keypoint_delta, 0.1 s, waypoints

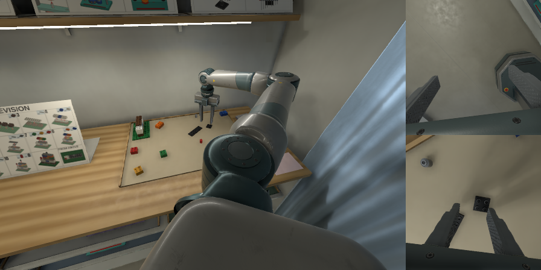R 22 522 726, 0 100 0, 94 0 -35, 51. L -569 154 -417, 0 100 0, 30 0 95, 128. Base. Head -72 41. Camera 579, 0 66 75, 100 0 0

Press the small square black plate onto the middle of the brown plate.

R517515502506501499496500500 L499500500 B500500500 E501500
